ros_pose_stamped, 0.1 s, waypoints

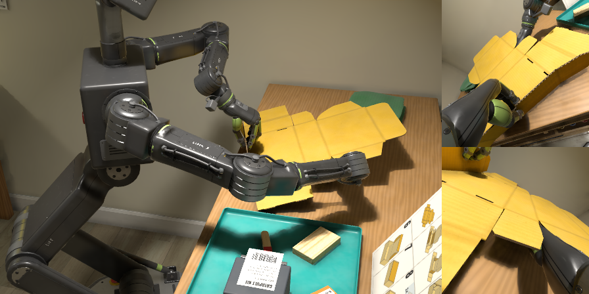R 595 -175 814, 4 21 -98, 22 95 21, 29, tips 55 104 74, 27 143 97, 4 153 102, -18 145 97, -40 124 84. L 381 -3 894, 5 -1 -100, -96 28 -5, 1, tips 17 -34 125, 24 -51 126, 4 -48 124, -11 -46 120, -28 -49 109. Base. Camera 67 -1422 1732, 14 85 -50, 98 -17 -2
right_pose: {position: {x: 0.5953, y: -0.1755, z: 0.8143}, orientation: {x: 0.110, y: 0.988, z: 0.105, w: 0.010}}
right_gripper: {position: 0.0293}
right_thumb: {thumb_x: 0.0551, thumb_y: 0.1039, thumb_z: 0.0744}
right_index: {index_x: 0.0266, index_y: 0.1431, index_z: 0.0966}
right_middle: {middle_x: 0.0041, middle_y: 0.1533, middle_z: 0.1019}
right_ring: {ring_x: -0.0179, ring_y: 0.1449, ring_z: 0.0975}
right_little: {little_x: -0.0399, little_y: 0.1237, little_z: 0.0845}
left_pose: {position: {x: 0.3807, y: -0.0031, z: 0.8944}, orientation: {x: -0.602, y: 0.798, z: -0.021, w: 0.017}}
left_gripper: {position: 0.0007}
left_thumb: {thumb_x: 0.0168, thumb_y: -0.0342, thumb_z: 0.1249}
left_index: {index_x: 0.0240, index_y: -0.0513, index_z: 0.1258}
left_middle: {middle_x: 0.0039, middle_y: -0.0484, middle_z: 0.1237}
left_ring: {ring_x: -0.0115, ring_y: -0.0456, ring_z: 0.1200}
left_little: {little_x: -0.0279, little_y: -0.0495, little_z: 0.1095}
base: {forward: 0.0000, left: 0.0000, turn_left: 0.000}

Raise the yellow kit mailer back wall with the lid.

right_pose: {position: {x: 0.5945, y: -0.1757, z: 0.8141}, orientation: {x: 0.113, y: 0.988, z: 0.105, w: 0.010}}
right_gripper: {position: 0.0289}
right_thumb: {thumb_x: 0.0541, thumb_y: 0.1048, thumb_z: 0.0743}
right_index: {index_x: 0.0268, index_y: 0.1431, index_z: 0.0971}
right_middle: {middle_x: 0.0041, middle_y: 0.1535, middle_z: 0.1017}
right_ring: {ring_x: -0.0177, ring_y: 0.1446, ring_z: 0.0976}
right_little: {little_x: -0.0397, little_y: 0.1239, little_z: 0.0845}
left_pose: {position: {x: 0.3913, y: -0.0039, z: 0.8953}, orientation: {x: -0.605, y: 0.796, z: -0.010, w: 0.007}}
left_gripper: {position: 0.0000}
left_thumb: {thumb_x: 0.0167, thumb_y: -0.0358, thumb_z: 0.1235}
left_index: {index_x: 0.0254, index_y: -0.0528, index_z: 0.1257}
left_middle: {middle_x: 0.0039, middle_y: -0.0503, middle_z: 0.1235}
left_ring: {ring_x: -0.0115, ring_y: -0.0466, ring_z: 0.1199}
left_little: {little_x: -0.0279, little_y: -0.0492, little_z: 0.1095}
base: {forward: 0.0001, left: 0.0000, turn_left: 0.001}
